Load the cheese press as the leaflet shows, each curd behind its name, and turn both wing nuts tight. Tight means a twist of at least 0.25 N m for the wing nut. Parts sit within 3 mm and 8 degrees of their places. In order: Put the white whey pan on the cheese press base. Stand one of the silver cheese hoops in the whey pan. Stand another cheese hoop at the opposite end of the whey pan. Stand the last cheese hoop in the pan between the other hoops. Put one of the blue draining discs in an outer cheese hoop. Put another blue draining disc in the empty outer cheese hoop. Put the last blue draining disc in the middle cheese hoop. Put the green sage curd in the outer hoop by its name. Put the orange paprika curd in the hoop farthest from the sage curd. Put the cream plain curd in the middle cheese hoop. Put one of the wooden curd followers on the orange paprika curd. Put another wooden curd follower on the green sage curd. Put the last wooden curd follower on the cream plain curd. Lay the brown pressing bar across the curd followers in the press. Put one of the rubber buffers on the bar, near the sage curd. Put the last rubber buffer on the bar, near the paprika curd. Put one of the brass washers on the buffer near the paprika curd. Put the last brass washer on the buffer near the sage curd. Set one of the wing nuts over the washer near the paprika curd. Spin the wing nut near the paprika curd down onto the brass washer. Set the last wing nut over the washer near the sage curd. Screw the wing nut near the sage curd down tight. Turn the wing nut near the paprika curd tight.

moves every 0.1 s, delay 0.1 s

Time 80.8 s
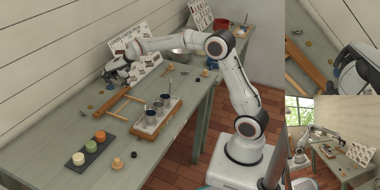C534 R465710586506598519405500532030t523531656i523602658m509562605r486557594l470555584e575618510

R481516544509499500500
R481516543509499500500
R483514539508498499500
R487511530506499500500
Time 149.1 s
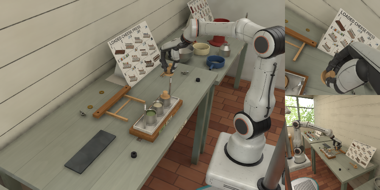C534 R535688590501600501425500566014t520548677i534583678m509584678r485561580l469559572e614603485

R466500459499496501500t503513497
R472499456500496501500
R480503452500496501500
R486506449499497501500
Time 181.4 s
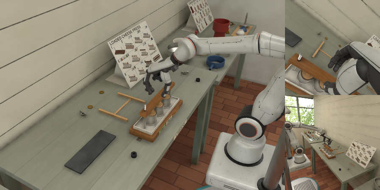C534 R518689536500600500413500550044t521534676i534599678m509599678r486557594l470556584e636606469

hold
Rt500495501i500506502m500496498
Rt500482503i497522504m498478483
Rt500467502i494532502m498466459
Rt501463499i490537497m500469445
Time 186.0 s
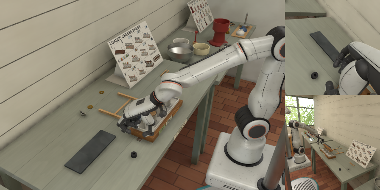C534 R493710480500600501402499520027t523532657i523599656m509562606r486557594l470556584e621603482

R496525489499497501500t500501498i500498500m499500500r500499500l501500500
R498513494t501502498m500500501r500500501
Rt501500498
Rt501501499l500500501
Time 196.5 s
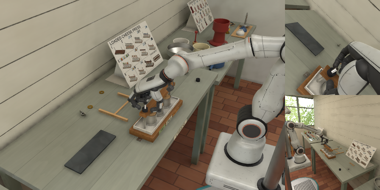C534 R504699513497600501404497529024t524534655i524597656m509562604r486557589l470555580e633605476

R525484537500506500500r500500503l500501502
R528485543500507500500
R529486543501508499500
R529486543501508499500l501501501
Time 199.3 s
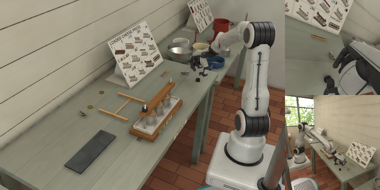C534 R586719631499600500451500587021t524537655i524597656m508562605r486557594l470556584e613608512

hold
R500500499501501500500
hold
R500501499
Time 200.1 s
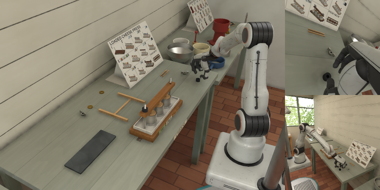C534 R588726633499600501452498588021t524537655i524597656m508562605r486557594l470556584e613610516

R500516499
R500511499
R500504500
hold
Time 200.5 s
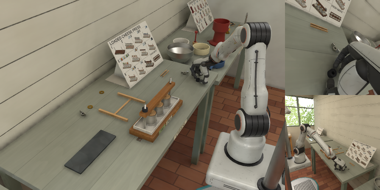C534 R588733633499600501452498588021t524537655i524597656m508562605r486557594l470556584e613611520

hold
hold
Ri500499501
R499500498
R499500497
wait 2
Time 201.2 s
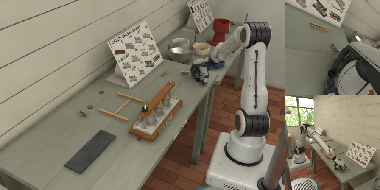C534 R588733633499600502453498588021t524537655i524596657m508562605r486557594l470556584e613611520

hold
Rt501505500i501495500
hold
Ri501495500
Rt500502500i500495500
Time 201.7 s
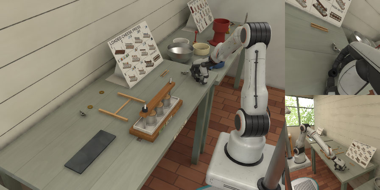C534 R588734633499600502453498588015t524541655i525592656m508562605r486557594l470556584e613611519

Ri500495500
Rt500502500i500495500
Rt500503500i500495500
Rt499500500i500499500
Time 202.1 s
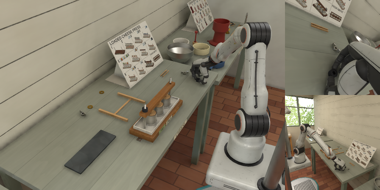C534 R588733632499600502452498588011t525543655i525588656m508562605r486557594l470556584e613611519

Rt500501499i500499499r500500499
Rt501503498i501497498m500500497r500500496l500500497
Rt501505498i501495498m500500495
Rr500500496l501500496
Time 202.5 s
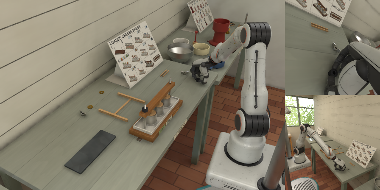C534 R588734632499600502452498588009t525544654i525587656m509562603r486557591l470556583e613611520

Rt500505499i500494499m500500495r500500496l501501496
Rt500503499i500496499m501500496r500500496
Ri500498500m501500496r500501496l500501497
Rt500503499i500498499m500500496r500501496l500501497
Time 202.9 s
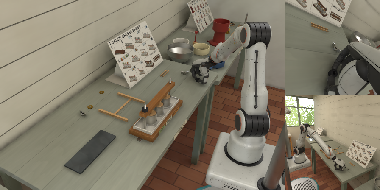C534 R588734632499600502452498588009t525544654i525586656m509562597r486557587l470557578e613611520

Rm500500496l500501497
Rm500501497r499501498
R500493499
R499481498r499502499
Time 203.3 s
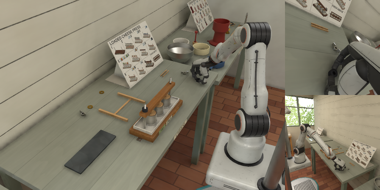C534 R588734632499600501452498588009t525544654i525586656m509563592r486558583l470558575e613611520

R495467494i500497499r500502499
R490458488500501499500
R487454483
R485452481500501500500t500504499i501496499m500501499r500501499l500501499
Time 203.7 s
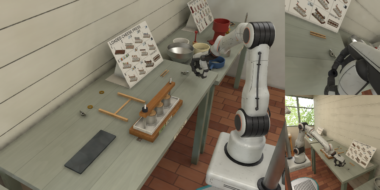C534 R585719629499600502453498588010t525544654i525587656m509563592r486560582l470558575e613608511

R485453481499502500500i501495498m500501498r500501498l500501498
R485451481t500505498
R484452481499501500500m500500498r499501498
R483453479499501500500t501506498i501494498
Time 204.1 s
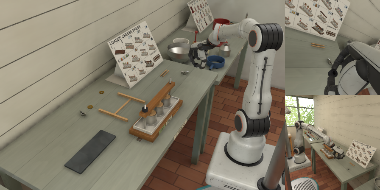C534 R579699621499600503455497589010t524544654i525586656m509564590r486560580l469559573e613604496

R480458476499501500500
R476463470499501500500
R471474465499502500500
R469485461499502500500
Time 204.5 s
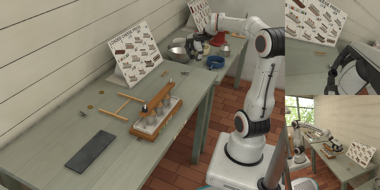C534 R570682610499600503458497591009t525544654i525586656m509564589r485561580l469559573e615603483

R467494459499502500500
R467499458
R467503458499501500500
R467507459499502500500
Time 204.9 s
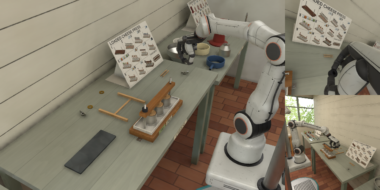C534 R556680593500600503461497592009t525544654i525586656m509564589r485561580l469559573e620604472

R468509460498502500500
R469511462498501500500
R473511467499501501500
R480509474499501501500
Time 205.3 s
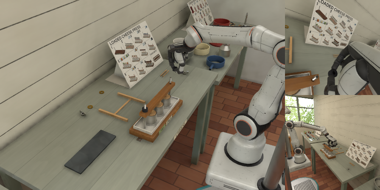C534 R542684576500600503463498593009t525544654i525586656m509564589r485561580l469559573e627605469

R488506483
R495502493
hold
hold
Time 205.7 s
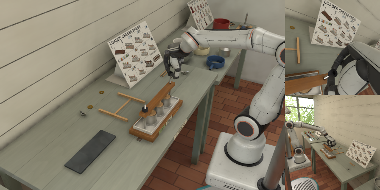C534 R537686570500600503464497593009t525544654i525586656m509564589r485561580l469559573e629605470

R500500500
R500501500
R500503500501500501500
R501505500
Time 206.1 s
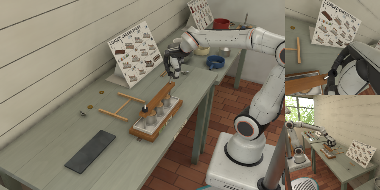C534 R537686570499600502464498593009t525544654i525586656m509564589r485561580l469559573e629605470

R501506500502500501500
R501506500
R500505500
R500505500
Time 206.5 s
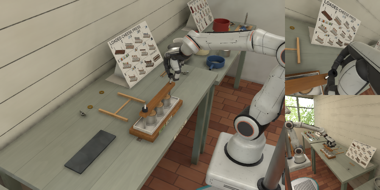C534 R537689570498600504464495593009t525544654i525586656m509564589r485561580l469559573e629605469

R500506500
R501505500
R500505500
R500505500
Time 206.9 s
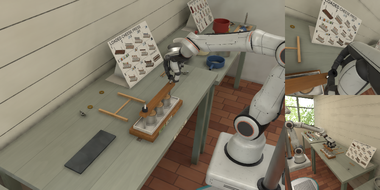C534 R537691570498600504464496593009t525544654i525586656m509564589r485561580l469559573e629605470

R500505500501500500500
R501505500
R501505500
R500505500
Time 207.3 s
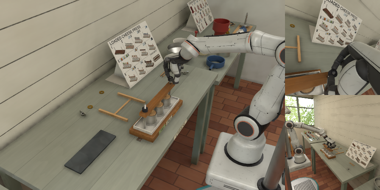C534 R537694570498600505464495593009t525544654i525586656m509564589r485561580l469559573e629605470

R500505500
R500505500
R501505500
R500505500
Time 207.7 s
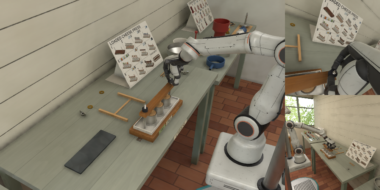C534 R537696570498600505464495593009t525544654i525586656m509564589r485561580l469559573e628605470

R500506500
R500506500
R501505500
R501504500
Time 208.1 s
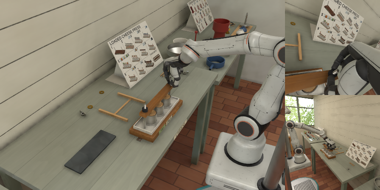C534 R537699570498600505464495593009t525544654i525586656m509564589r485561580l469559573e627604471

hold
hold
R500500500
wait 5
Rt500503500i501497499
Rt501500500i500499500
Rt500499500i500501500
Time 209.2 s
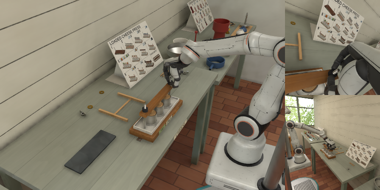C534 R537699570498600505464495593009t525544654i525586657m509564589r485561580l469559573e627604471

Rt500498500i500502500
Rt500498500i500502500
Rt500497500i500503500
Rt499491503i498510500m500499506r500499502l501498503
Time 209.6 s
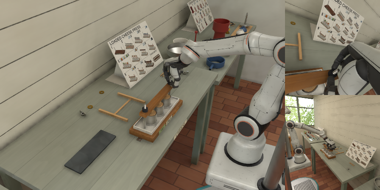C534 R537699570498600505464495593012t525543654i525588657m509564589r485561580l469559573e627604471

Rt498490503m500499508r500497509l501497505
Rt498490502i499505499m500500508r500499507l501498508
Rm499500508r500499503l501499506
Rt499495499i500499500m499499507r500500503l501499505
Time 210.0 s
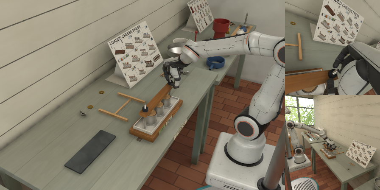C534 R537699570498600505464495593022t524536655i524597657m509563596r486558586l469557577e627604471

Rm500499506l501499503
R500494500t500498500r500500503l500500503
R499481500500499500500t500500501r500500503
R487477504500497500500t500503500
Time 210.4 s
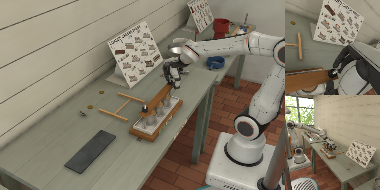C534 R537698570498600505464495593027t523531654i524597656m509562605r486558590l470555584e627604471

R468487510500495500500t501505500r500499502
R454497515499493500500t501505500r500499502l501500500
R450500516499493500500
R449500517500493501500
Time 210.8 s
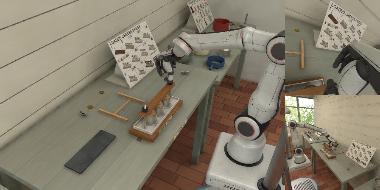C534 R525692574498600504458496591022t524535655i524596656m509562605r486557593l469556585e621603478

R448500517501492501500
R450500516501492501500
R449499516500492502500
R449501516500492502500
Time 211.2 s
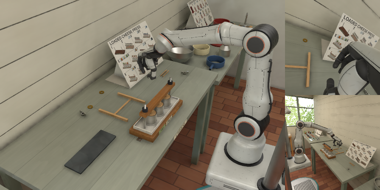C534 R503693581499600503448497585021t524537655i524596656m509562605r486557594l470556585e604604491

R450505517501493502500
R451511516501493502500
R452516515501492502500
R454521515501493502500
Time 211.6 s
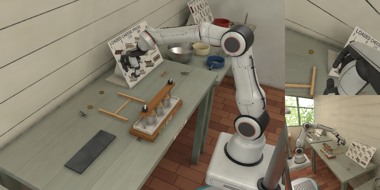C534 R481695588499600502439497579021t524537655i524596656m509562605r486557594l470556585e588610503

R457525515501494502500
R459529514500493502500
R460531513500493502500
R461531513501494502500
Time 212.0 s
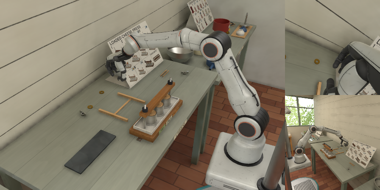C534 R462706594499600502430498572021t524537655i524596656m509562605r486557594l470556585e571621513

R461530512501494502500
R466526511501494502500
R473521509501496502500
R483512506501498503500
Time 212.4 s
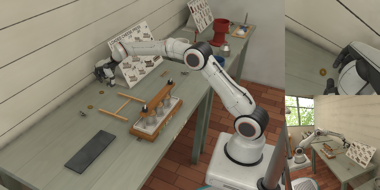C534 R446719600500600501424499565021t524537655i524596656m509562605r486557594l470556585e558636522

R493505502
hold
R501498500500500501500
hold
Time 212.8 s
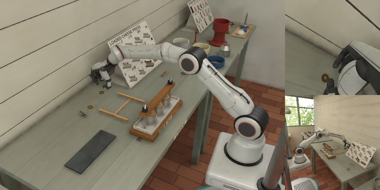C534 R441723601498600502422497563021t524537655i524596656m509562605r486557594l470556585e555641524

R501499500
R501504500
R501511501t500502499i501496499m500500499r500500499l500500499
R502518501t500501500i500498500m500500501r501500500l501500500
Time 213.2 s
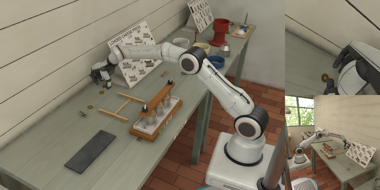C534 R441723601497600502422497563021t524537655i524596656m509562605r486557594l470556585e555642524

R502521500t500501499i500498499m499500500r501500500
R501518499t501506498i501494498m500500497r500500497l500500498
R501513499t500499500i500499500m500500501r499500500l500499500
R501507499t500503500i500497500m500500499r499500499l500500499
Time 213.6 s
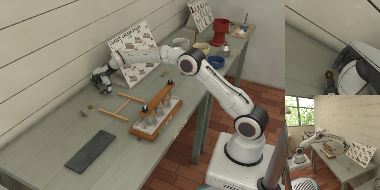C534 R441732601498600502422497563016t524540654i524593655m509562604r487557593l470556584e554644525

R501502500t500499501i500503501m500500502r500500502l500500501
Rt500500501i500502501
hold
Ri499501501
Rt500505501i500496501
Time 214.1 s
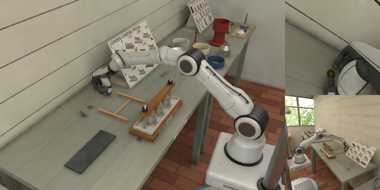C534 R441734601497600502422497563015t524541654i525593656m509561605r486557594l469555584e554644525

R501499500
Ri500495500
Rt500502500i501495500
Ri501495500
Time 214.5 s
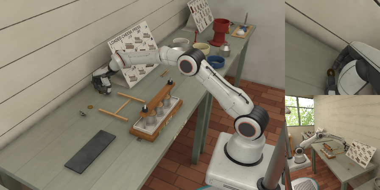C534 R441734602497600502422497563009t524545655i525589657m509561605r486557594l469555584e554644525

Rt500497500i500499500
Rt500501498i500498498m500500499r500500499l501500499
Rt501504497i501495497m500500496r500500496l501501496
Rt501506498i501494498m500500495
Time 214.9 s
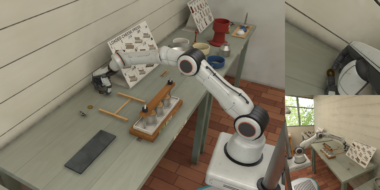C534 R441734602497600502422497563009t524544654i525587656m509561604r486557593l470556584e554644525

Rt501507498i501493498m500500495r500500496l501501496
Rm500500495r500500496l501501497
Rt501508497i501492497m500500496r500500496l501501497
Rm500500496r500501496l500501497
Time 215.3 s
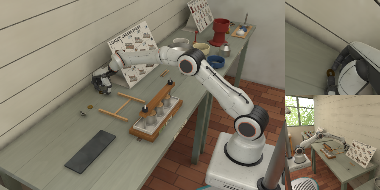C534 R441734602497600502422497563008t524544655i525586656m509562597r486557587l470557578e554644525

Rm500500496r500501496l500501497
R502493499m500500496r499501496l500501497
R503482498m500501496r499501496l500501497
R511470496
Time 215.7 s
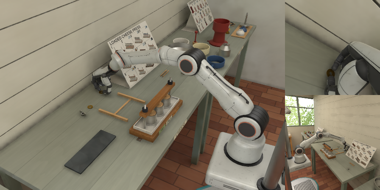C534 R442732601498600502422497563008t524544655i525586657m509562592r486558582l470558574e554644525

R522463491500499500500m500502498r500502498l500501498
R531462487500498500500
R534461486
R535462486500498499500m500500499r499502499
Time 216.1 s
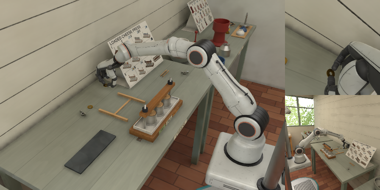C534 R451717597496600503421496562009t524544655i525586657m509564590r486560580l469560572e562631520

R535462486
R535462486499498499500
R535463486
R537464485
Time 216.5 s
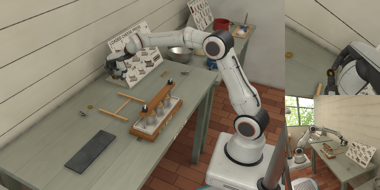C534 R466701592496600503420495560009t524544655i525586657m509564589r485561579l469560572e576618512

R540468484499498498500
R543474483
R545480481498498499500
R547487481498498499500
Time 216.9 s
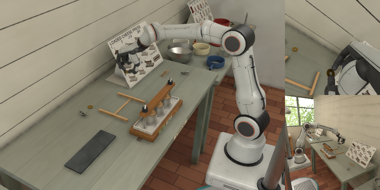C534 R483689584496600503419495558009t524544655i525586657m509564589r485561579l469560572e591609502

R548492481499498499500
R548496481499498499500
R550498481499498498500
R551499484499498498500
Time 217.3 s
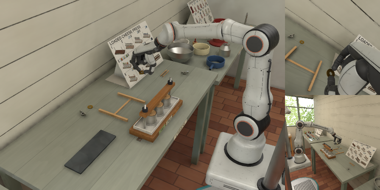C534 R503686576495600503417495556009t524544655i525586657m509564589r485561579l469560572e607604490

R552498487499498498500
R551498491499498499500
R549499495499498499500
R543500498499498498500
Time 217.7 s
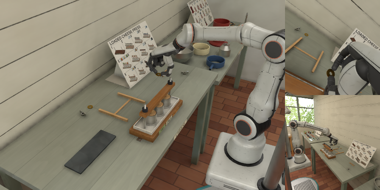C534 R522685571496600503416495554009t524544655i525586657m509564589r485561579l469560572e620603477

R534499500
R521499501
R510500501
hold
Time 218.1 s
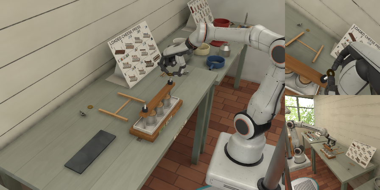C534 R537685571496600503415495553009t524544655i525586657m509564589r485561579l469560572e623604469

hold
hold
hold
hold
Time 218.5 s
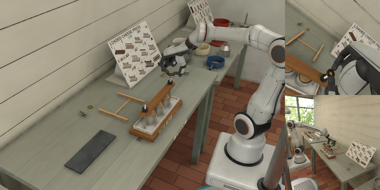C534 R537685571497600502415497553009t524544655i525586657m509564589r485561579l469560572e623604469

R501499501
hold
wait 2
R501501500
R501503500500500501500
